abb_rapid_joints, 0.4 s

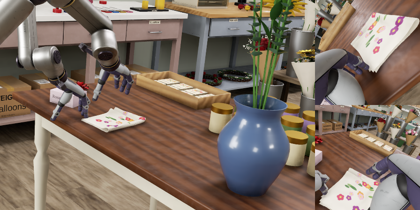R joints -15 34 96 31 21 -43, 552 -44 136, -7 33 -94, 85 52 12, 106, tips 16 -13 135, 28 115 137, 5 116 138, -18 116 134. L joints -29 44 134 -102 50 135, 458 71 18, -8 19 -98, -96 -27 2, 106, tips 16 12 136, 28 -114 137, 5 -115 138, -18 -116 134. Camera -39 -1638 626, 42 86 -29, 91 -41 10
T_ROB_R: MoveAbsJ [-14.5,34.5,95.9,30.7,20.7,-42.7], vmax, fine, tool0;
T_ROB_R: g_MoveTo 105.6;
T_ROB_R: Set_thumb [16.5,-12.7,135.3];
T_ROB_R: Set_index [28.4,114.9,137.3];
T_ROB_R: Set_middle [5.5,115.6,137.8];
T_ROB_R: Set_ring [-17.6,116.0,134.0];
T_ROB_L: MoveAbsJ [-28.7,43.7,134.2,-101.9,49.8,135.4], vmax, fine, tool0;
T_ROB_L: g_MoveTo 105.6;
T_ROB_L: Set_thumb [16.4,12.4,135.6];
T_ROB_L: Set_index [28.3,-114.2,137.2];
T_ROB_L: Set_middle [5.5,-115.4,137.9];
T_ROB_L: Set_ring [-17.6,-116.0,133.9];

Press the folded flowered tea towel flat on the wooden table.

T_ROB_R: MoveAbsJ [-10.8,49.9,80.8,51.3,30.7,-67.9], vmax, fine, tool0;
T_ROB_R: Set_thumb [17.1,-13.0,135.3];
T_ROB_R: Set_index [28.4,114.6,137.3];
T_ROB_R: Set_middle [5.5,115.8,137.7];
T_ROB_R: Set_ring [-17.6,116.2,133.9];
T_ROB_L: MoveAbsJ [-28.6,43.8,134.0,-101.5,49.4,134.8], vmax, fine, tool0;
T_ROB_L: Set_thumb [16.2,13.2,135.5];
T_ROB_L: Set_index [28.5,-111.6,138.0];
T_ROB_L: Set_ring [-17.6,-116.2,133.8];
